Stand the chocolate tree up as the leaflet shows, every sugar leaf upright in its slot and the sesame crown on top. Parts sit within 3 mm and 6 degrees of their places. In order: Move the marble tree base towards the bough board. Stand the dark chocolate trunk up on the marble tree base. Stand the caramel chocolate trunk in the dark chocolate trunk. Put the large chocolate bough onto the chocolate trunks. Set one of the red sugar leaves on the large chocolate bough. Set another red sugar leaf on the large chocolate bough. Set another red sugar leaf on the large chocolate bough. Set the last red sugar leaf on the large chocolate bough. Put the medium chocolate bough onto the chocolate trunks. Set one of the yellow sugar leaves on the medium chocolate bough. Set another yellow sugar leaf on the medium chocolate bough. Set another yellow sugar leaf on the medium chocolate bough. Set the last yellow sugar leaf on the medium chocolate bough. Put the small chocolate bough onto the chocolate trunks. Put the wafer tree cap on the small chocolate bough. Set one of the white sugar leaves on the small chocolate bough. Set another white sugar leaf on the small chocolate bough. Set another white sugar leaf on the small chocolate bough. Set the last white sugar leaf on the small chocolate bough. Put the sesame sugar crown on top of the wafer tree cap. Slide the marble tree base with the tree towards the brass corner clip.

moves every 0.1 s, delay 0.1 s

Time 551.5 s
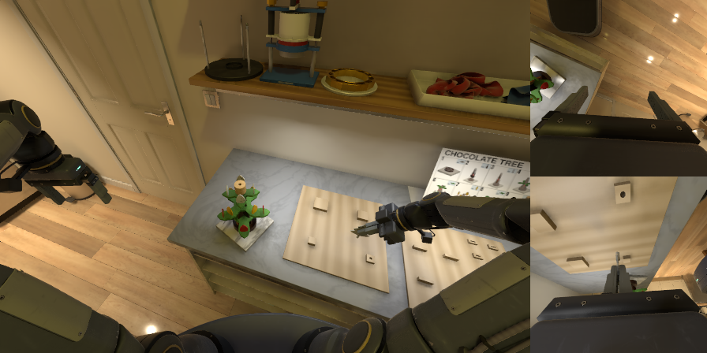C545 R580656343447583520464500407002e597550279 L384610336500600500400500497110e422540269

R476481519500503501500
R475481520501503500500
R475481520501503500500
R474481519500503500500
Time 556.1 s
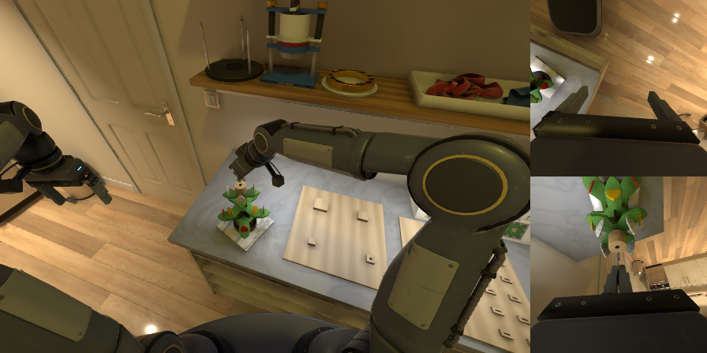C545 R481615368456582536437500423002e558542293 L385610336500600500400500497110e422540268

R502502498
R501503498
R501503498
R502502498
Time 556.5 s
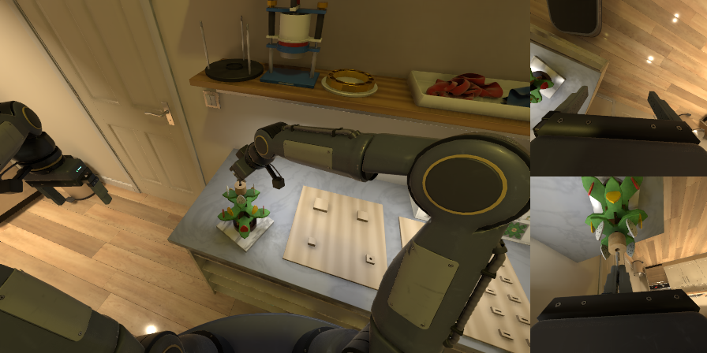C545 R481616368456582536437500423002e558542293 L385610336500600500400500497110e422540268

R502501498
hold
R501500498
hold
hold
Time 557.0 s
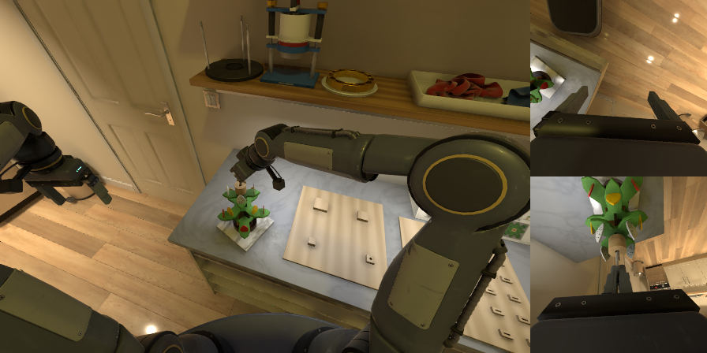C545 R482617368456582536437500423002e559542293 L385610336500600500400500497110e422540268

hold
hold
R500500500
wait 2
R501500499
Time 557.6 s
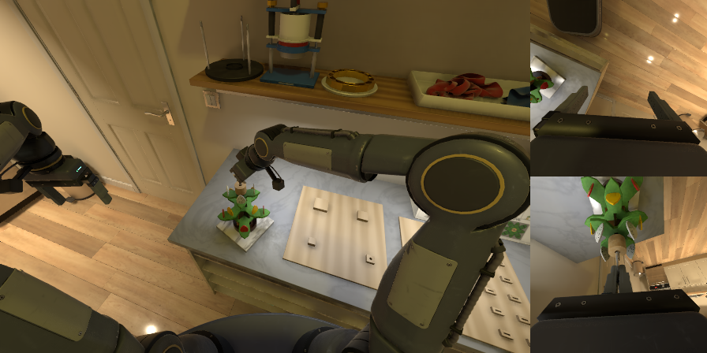C545 R481617368456582536437500423002e558542293 L385610336500600500400500497110e422540268

R501501499
hold
R501501499
hold
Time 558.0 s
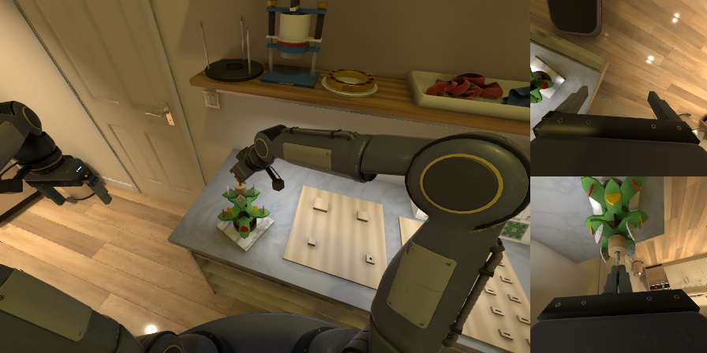C545 R481618368456582536437500423002e558542293 L385610336500600500400500497110e422540268

hold
R501500499
hold
R501501499
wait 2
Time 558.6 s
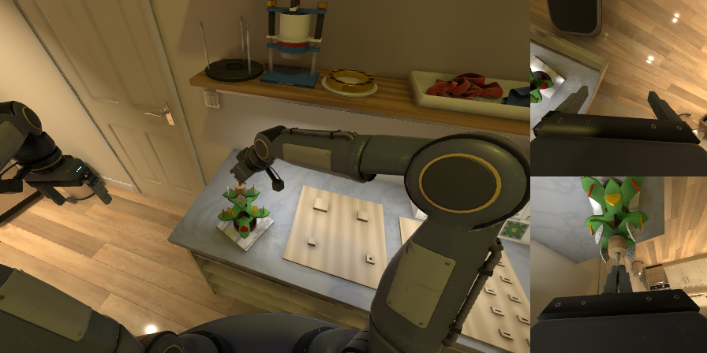C545 R481618368456582536437500423002e558542293 L385610336500600500400500497110e422540268

R501500498
R501501498
hold
R501501499
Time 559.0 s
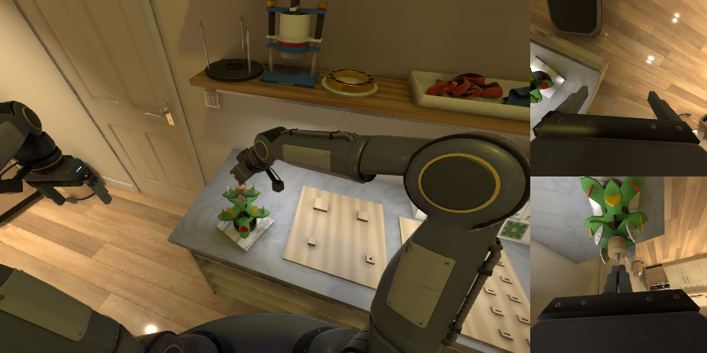C545 R481619368456582536437500423002e558542293 L385610336500600500400500497110e422540268

R501501499
R501501499
R501501499
hold
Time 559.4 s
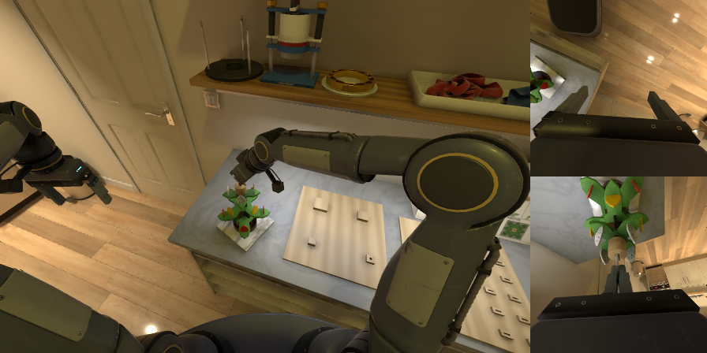C545 R481620368456582536437500423002e558542294 L385610336500600500400500497110e422540268

R501501499
hold
R501500499
R501500499
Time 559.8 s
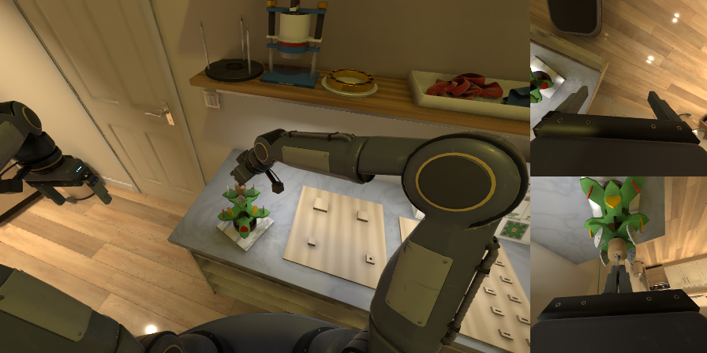C545 R481620368456582536437500423002e558542294 L385610336500600500400500497110e422540268

hold
R501500499
R501500499
R501501499
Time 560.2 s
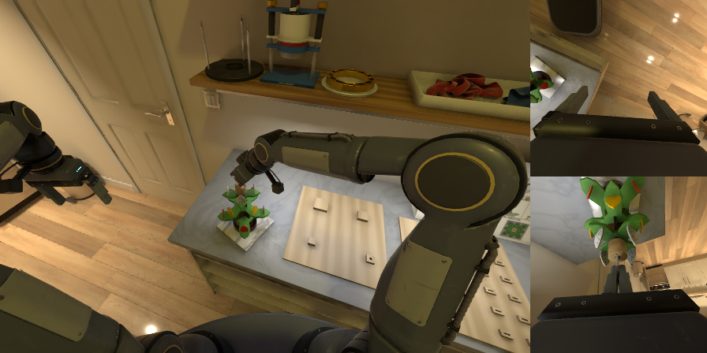C545 R481621368456582536437500423002e558542294 L385610336500600500400500497110e422540268

hold
R502500499
R502500499
R501500499
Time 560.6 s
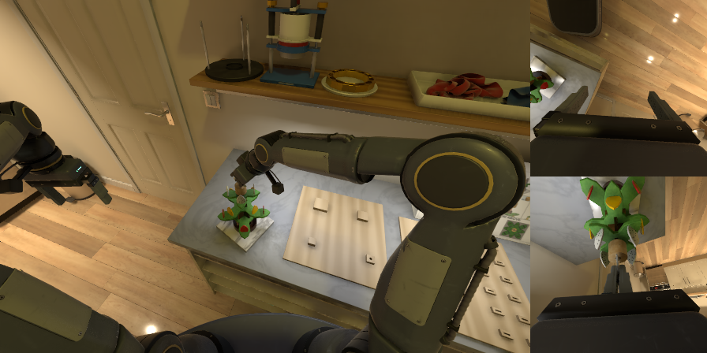C545 R481621368456582536437500423002e558543294 L385610336500600500400500497110e422540268

R501501498
hold
R501499499
hold
hold
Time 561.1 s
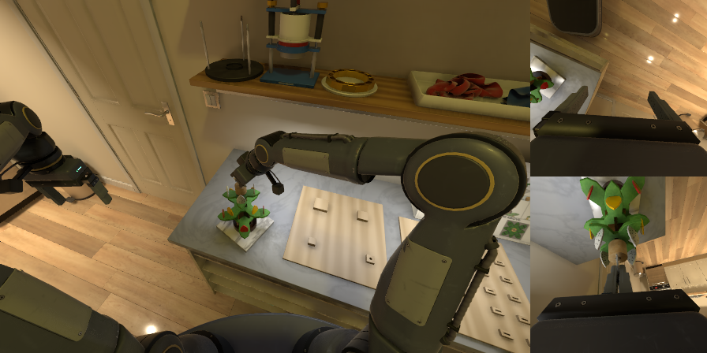C545 R481621368456582536437500423002e558543294 L385610336500600500400500497110e422540269

hold
hold
hold
R501499498500500500521
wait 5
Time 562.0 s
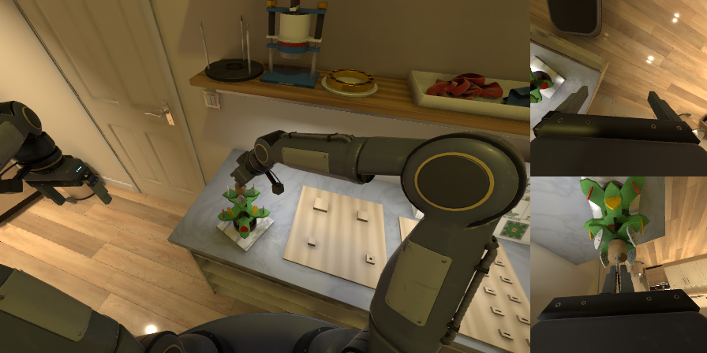C545 R481621368456582536437500423021e558542294 L385610336500600500400500497110e422540268

hold
hold
hold
hold
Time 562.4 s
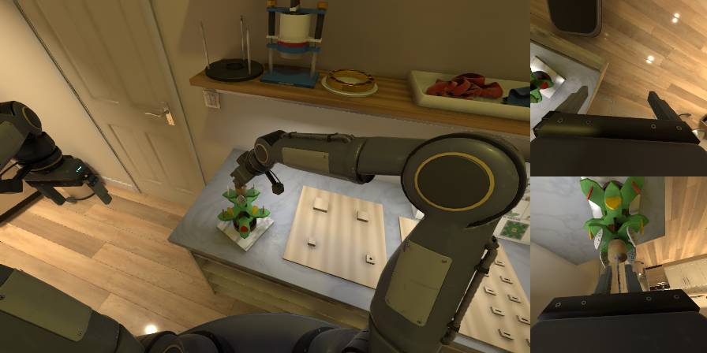C545 R481621368456582536437500423023e558542294 L385610336500600500400500497110e422540268

R503498497
R507495494
R512492491
R515491488
R516491487
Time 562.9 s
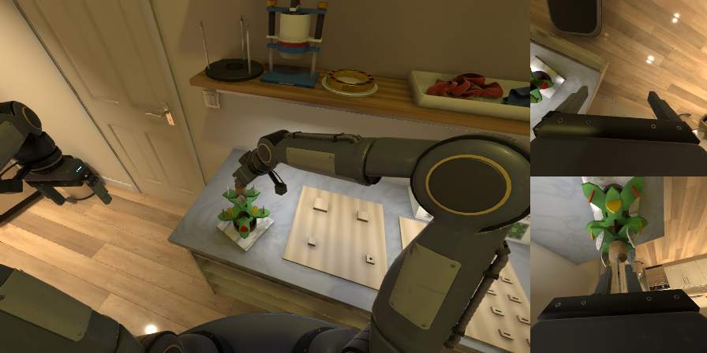C545 R485619365456582536437500423023e561541290 L385610336500600500400500497110e422540268

R517493486
R517495485
R516498484
R517499485
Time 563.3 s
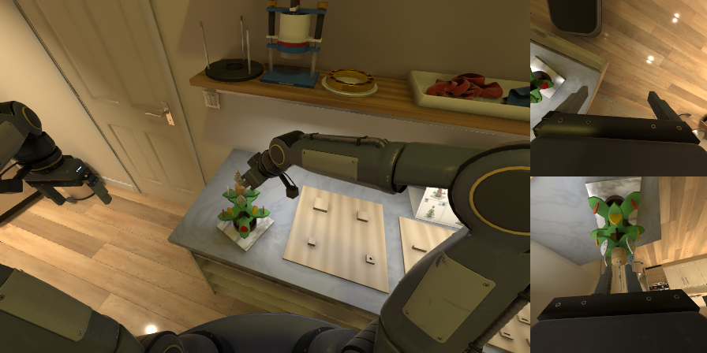C545 R490617361456582537437500423023e566539285 L385610336500600500400500497110e422540269

R517499486
R513499489
R509499492
R505499496
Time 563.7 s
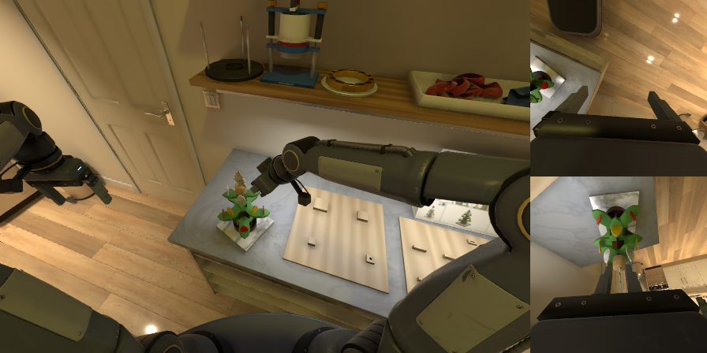C545 R497616355456582536437500423023e571538278 L384610336500600500400500497110e422540269

R502499498
hold
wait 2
R501502495500503500500
R502505492500506500500
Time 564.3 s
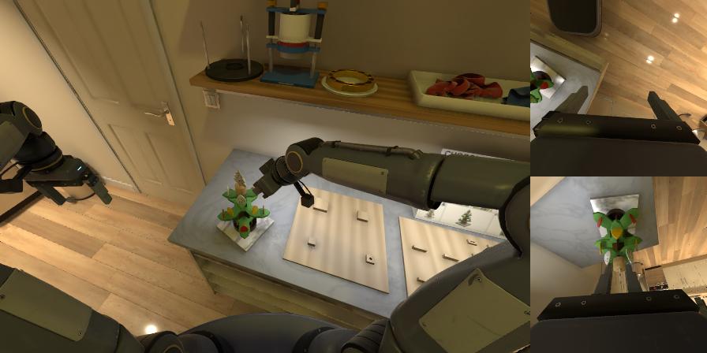C545 R498616354456582536437500423023e571538278 L385610336500600500400500497110e422540269

R503508487500509499500
R504511483499511499528
R504513481499513500500
R504513481499513500500
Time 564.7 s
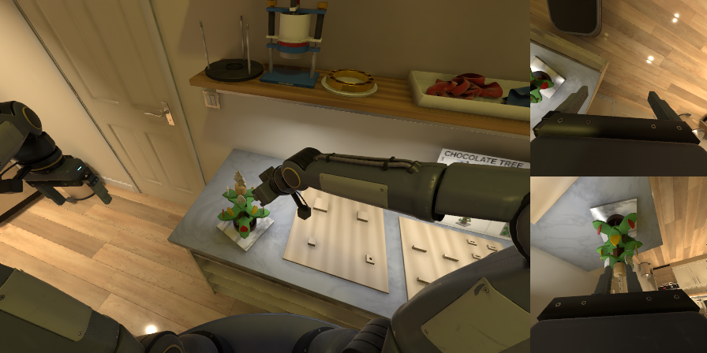C545 R499621349463583541426500433023e570537273 L385610336500600500400500497110e422540269

R503513481499513499500
R504514481499513499500
R504514480499513499500
R504514481499513499500
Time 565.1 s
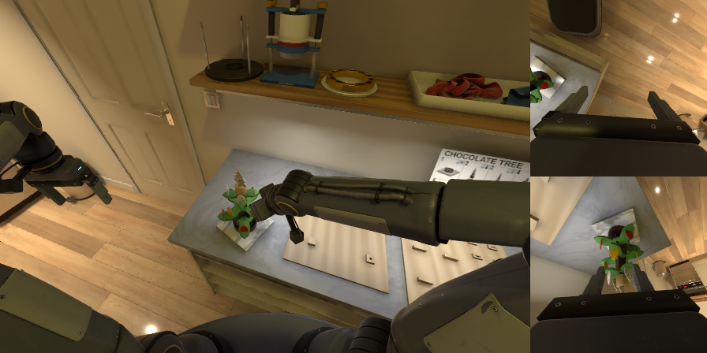C545 R500627341472584547415500448051e567536270 L385610336500600500400500497110e422540269

R500517484499512499500
R496521487499511500500
R491524490499510500500
R488527491499509500500
